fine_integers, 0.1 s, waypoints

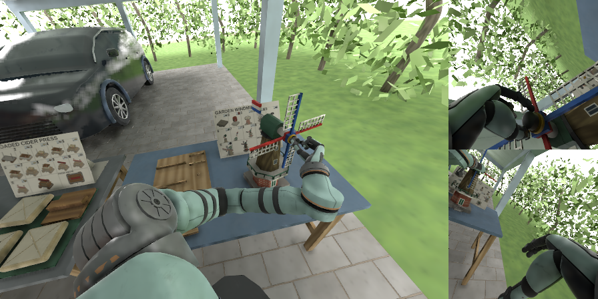R 331 -439 241, 21 35 -91, 87 35 34, 75, tips 13 -4 105, 18 83 105, 4 83 105. L 523 207 355, 33 94 -1, -91 32 -26, 6, tips -1 -26 104, 27 -51 105, 6 -37 58. Base. Head 48 36. Camera 111 63 667, 47 60 -65, 74 -67 -9
33074,-43883,24093,-16529,-25717,-6583,7484,1288,-431,10474,1769,8333,10535,359,8293,10511,52318,20739,35476,-11101,11926,7527,571,-138,-2577,10420,2659,-5112,10545,585,-3705,5801,0,0,0,8376,6286

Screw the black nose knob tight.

33087,-43898,24063,-16577,-25650,-6697,7523,1282,-430,10473,1763,8245,10522,363,8310,10511,52300,20700,35476,-11124,11863,7626,775,-203,-2326,10422,2689,-5332,10553,584,-3705,5812,1,4,2,8203,6286
